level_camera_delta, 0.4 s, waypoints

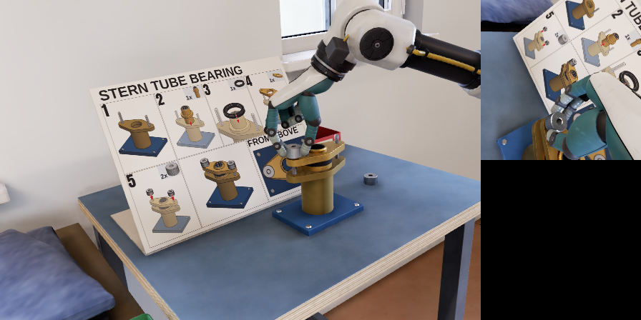R 70 238 688, -1 100 0, -94 -1 34, 19, tips 15 29 124, 24 63 125, 6 63 125, -10 43 56, -22 41 51. Base. Camera 383, -3 34 94, 100 9 0

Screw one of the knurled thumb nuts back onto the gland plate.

R500500500500537499485t502516495i498490497m500492497r500499499l501499501 B500500500
